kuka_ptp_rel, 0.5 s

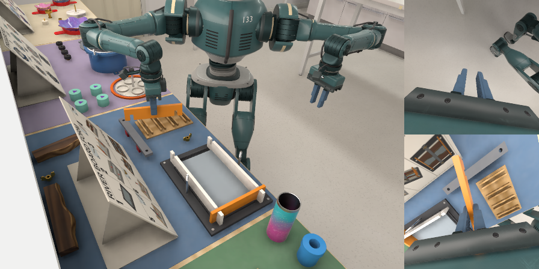R joints 88 57 -82 113 -88 96 -51, 419 -243 150, 0 0 -100, -96 -29 0, 9. L joints 103 83 -93 130 -82 97 -8, 322 329 170, 1 0 -100, -82 -58 0, 22. Torso joints 354. Base. Camera 1219 -58 733, -76 -1 -65, -6 100 5

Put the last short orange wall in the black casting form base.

R: GRIP(0.0)
SET_base({forward 9.6, left -7.7, turn_left 13.53})
